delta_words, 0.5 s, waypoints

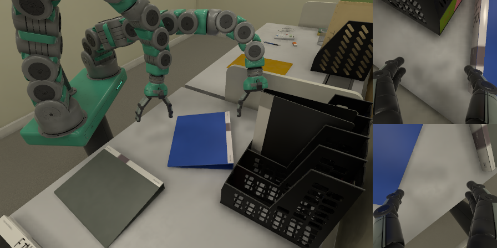R -167 559 731, -17 96 -24, -89 -25 -38, 125, tips 0 -72 146, 12 70 147, -12 70 147. L 253 559 724, 7 92 -40, -99 11 8, 120, tips 0 69 146, 12 -68 147, -12 -68 147. Camera 645, -4 64 77, 100 6 0

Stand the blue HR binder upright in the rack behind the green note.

R left 2 down 23 away 3 tipaway 0t500500500i500500500m500500500 L left 4 down 21 away 5 open 1t500500500i500500500m500500500
